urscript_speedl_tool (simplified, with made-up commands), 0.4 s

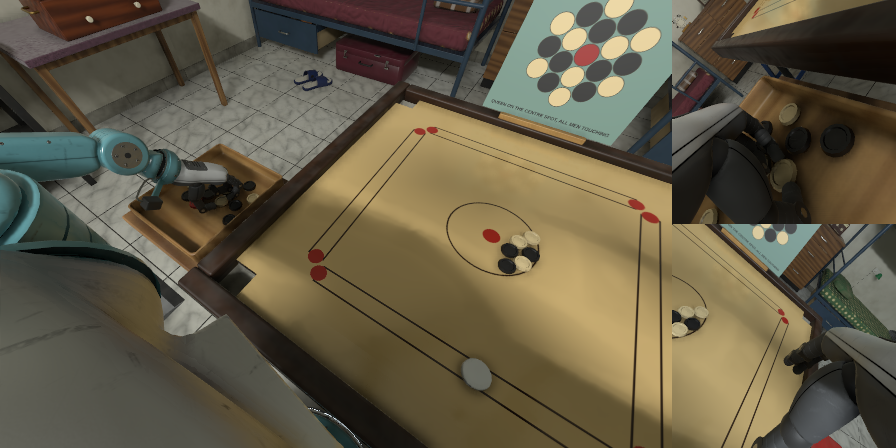R 398 274 51, 0 100 0, 67 0 74, 96, tips 15 -12 123, 21 106 124, 4 106 125. L -260 483 409, 0 100 0, -78 0 -62, 15, tips 17 -26 107, 17 -67 108, 6 -44 68. Camera 1145, 0 81 59, 100 0 0

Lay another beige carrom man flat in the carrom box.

right: speedl(in_tool([0.000, 0.000, 0.000, 0.00, 0.00, 0.00]), a=5)
right: rq_move(0)
right: set_thumb([0.000, 0.000, 0.000])
right: set_index([0.000, 0.000, 0.000])
right: set_middle([0.000, 0.000, 0.000])
left: speedl(in_tool([0.000, 0.000, 0.000, 0.00, 0.00, 0.00]), a=5)
left: rq_move(216)
left: set_thumb([0.002, 0.004, 0.002])
left: set_index([-0.001, -0.010, 0.003])
left: set_middle([0.000, 0.000, 0.000])
